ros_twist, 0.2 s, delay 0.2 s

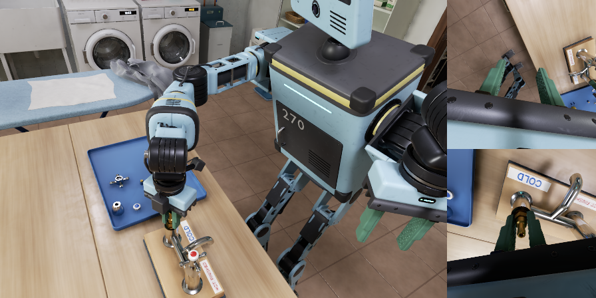R 568 24 978, 0 0 -100, -45 90 0, 19. L 389 372 1214, 0 1 -100, 71 -71 0, 50. Base. Camera 755 427 1563, -49 -61 -63, -82 57 9

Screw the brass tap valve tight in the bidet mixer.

right_twist: {linear: {x: 0.000, y: 0.000, z: 0.000}, angular: {x: 0.00, y: 0.00, z: -1.96}}
right_gripper: {position: 0.000}
left_twist: {linear: {x: 0.000, y: 0.000, z: 0.000}, angular: {x: 0.00, y: 0.00, z: 0.00}}
left_gripper: {position: 0.050}
cmd_vel: {linear: {x: 0.000, y: 0.000}, angular: {z: 0.00}}
